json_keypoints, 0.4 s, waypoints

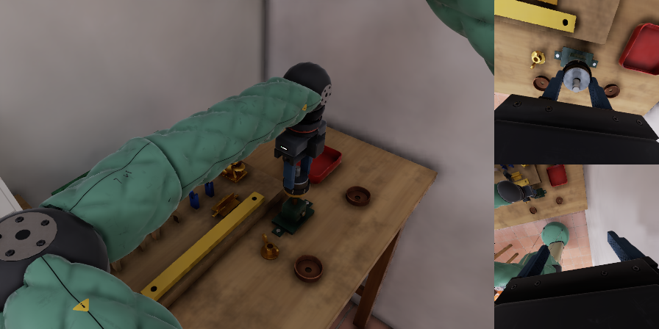R 503 -542 680, 0 0 -100, 0 -100 0, 110. L 659 -259 132, 1 0 -100, -2 -100 0, 48. Camera 352 269 668, 50 -59 -64, -77 -64 -2
{"right": {"points": [503.4, -541.8, 800.3, 503.2, -476.6, 680.4, 503.2, -606.6, 680.3]}, "left": {"points": [658.8, -259.1, 252.2, 658.6, -292.6, 132.1, 660.2, -225.0, 132.3]}}

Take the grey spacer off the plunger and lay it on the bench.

{"right": {"points": [503.7, -542.3, 800.2, 503.4, -477.0, 680.4, 503.5, -607.0, 680.0]}, "left": {"points": [660.1, -258.9, 291.0, 659.9, -287.4, 170.9, 661.2, -229.7, 171.1]}}
